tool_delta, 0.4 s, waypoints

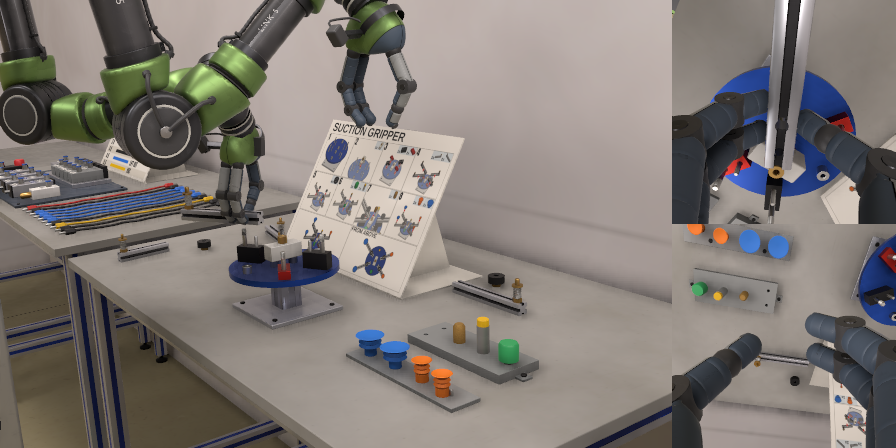R 52 144 1162, 0 100 0, -76 0 65, 30, tips 0 -24 146, 12 23 147, -12 23 147. L -176 325 1381, -6 100 0, 43 3 90, 14, tips 0 15 144, 12 -16 147, -12 -16 146. Base. Camera 490, -1 25 97, 100 5 0

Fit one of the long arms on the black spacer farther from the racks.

R500500500500500500501t500500500i500500500m500500500 L498501506501500501486t500480491i500520492m500518493 B500500500
